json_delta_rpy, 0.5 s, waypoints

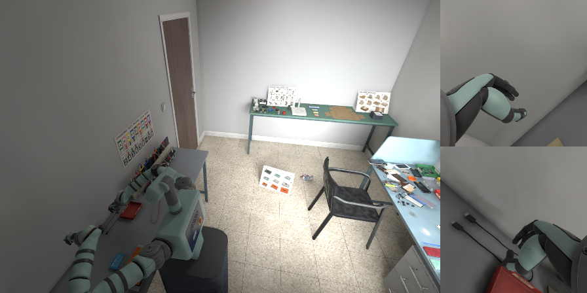R 630 -157 864, 2 8 -100, 100 -5 2, 8, tips 14 25 90, 15 54 91, 5 36 63. L 496 241 1144, 34 -1 -94, -94 0 -34, 28, tips 13 -19 104, 17 -60 106, 4 -60 105. Base. Camera -361 707 2147, 18 -81 -55, -98 -21 -1

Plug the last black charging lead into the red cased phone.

{"right": {"position": {"x": 9.4, "y": 3.8, "z": -47.1}, "rotation": {"roll": 0.6, "pitch": 1.1, "yaw": -0.5}, "thumb": {"thumb_x": 0.0, "thumb_y": -0.1, "thumb_z": -0.3}, "index": {"index_x": 0.0, "index_y": -0.6, "index_z": 0.0}, "middle": {"middle_x": -0.1, "middle_y": 0.1, "middle_z": 0.2}}, "left": {"position": {"x": -0.2, "y": 0.0, "z": 0.0}, "thumb": {"thumb_x": -0.7, "thumb_y": 0.3, "thumb_z": 0.1}, "index": {"index_x": 0.0, "index_y": -0.1, "index_z": 0.0}}, "base": {"forward": 0.0, "left": 0.1, "turn_left": 0.0}}
